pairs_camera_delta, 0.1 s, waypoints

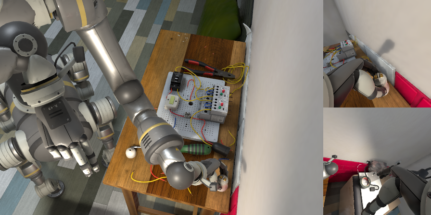R -148 74 515, 0 59 81, 52 69 -50, 81, tips 13 -11 103, 20 89 104, 5 90 105, -8 34 56, -18 33 50. L 185 226 869, 48 69 55, -44 73 -53, 29, tips 13 -17 104, 20 -58 105, 5 -58 105, -8 -34 48, -18 -33 44. Camera 1445, 0 -59 -81

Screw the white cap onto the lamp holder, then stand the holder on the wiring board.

R: position x=+0 y=+0 z=+0 thumb thumb_x=+0 thumb_y=+0 thumb_z=+0 index index_x=+0 index_y=+0 index_z=+0 middle middle_x=+0 middle_y=+0 middle_z=+0 ring ring_x=+0 ring_y=+1 ring_z=+0 little little_x=+1 little_y=-1 little_z=+1 | L: position x=-15 y=-13 z=-5 rotation rx=+0.1 ry=-0.1 rz=-0.1 grip=-14 thumb thumb_x=+1 thumb_y=-15 thumb_z=-3 index index_x=-1 index_y=+6 index_z=-1 middle middle_x=-1 middle_y=+7 middle_z=-2 ring ring_x=+0 ring_y=+0 ring_z=+0 little little_x=+0 little_y=-1 little_z=-1
